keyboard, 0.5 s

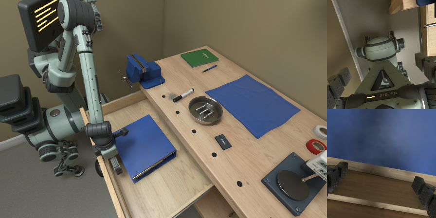R -191 662 271, 0 100 0, 53 0 -85, 116. L -323 324 817, 0 100 0, 53 0 -85, 116. Camera 1425, 3 76 65, 100 -4 0

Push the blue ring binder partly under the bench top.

R> d10 f1 w7
